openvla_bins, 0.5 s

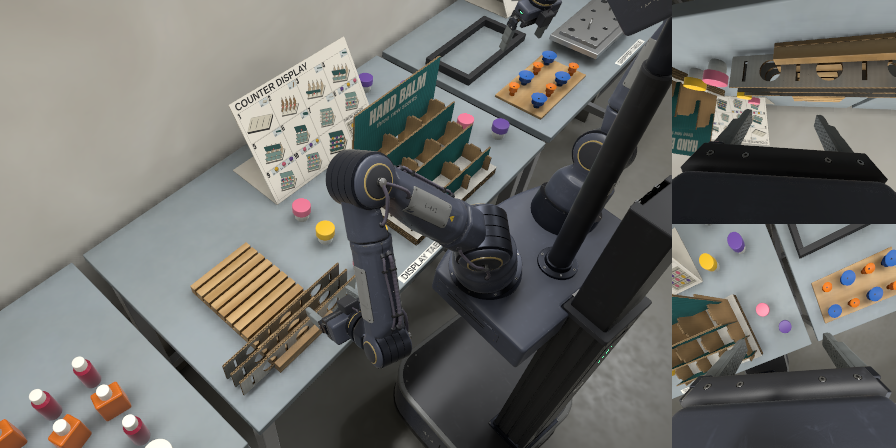R 489 -487 1491, -10 48 87, 87 -38 31, 110. L -11 168 1217, -47 -23 85, -84 42 -35, 90. Base. Camera 1183, 0 -63 -78

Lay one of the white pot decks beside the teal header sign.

128 128 128 128 128 128 255 125 166 162 143 89 100 209 128 128 128
